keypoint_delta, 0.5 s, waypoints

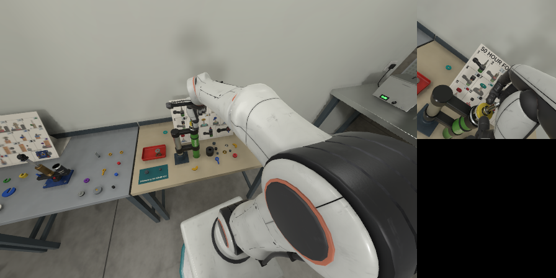R -77 480 549, 0 100 1, -25 -1 97, 16, tips 24 40 155, 24 91 157, 9 64 89, -15 61 79, -31 60 72. Base. Head -23 48. Camera 1521, 0 74 67, 100 0 0

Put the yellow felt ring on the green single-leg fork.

R500500499502499496500499505t500497500i500503500m500499501r500500500l501500500 B500500500
